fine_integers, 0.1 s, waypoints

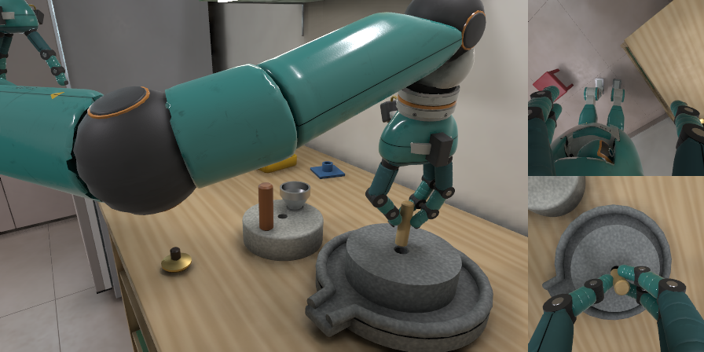R 132 -781 126, 20 -1 -98, 37 -93 8, 5, tips 0 -11 145, 12 10 146, -12 13 146. L 365 -74 271, 0 0 -100, 0 -100 0, 126, tips 0 75 145, 12 -74 147, -12 -74 147. Base. Camera -316 -672 357, 91 15 -38, 16 -99 -2
13218,-78058,12617,30253,5922,3038,530,0,-1104,14455,1151,1004,14609,-1152,1269,14582,36471,-7360,27122,31409,22,1,12610,0,7515,14544,1152,-7407,14654,-1151,-7407,14654,0,0,0

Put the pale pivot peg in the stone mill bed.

13192,-78063,12587,30131,5935,2760,0,0,-650,14303,1152,742,14462,-1151,597,14307,36467,-7366,27125,31410,20,4,12610,0,7514,14544,1152,-7407,14654,-1151,-7407,14654,-15,4,-4
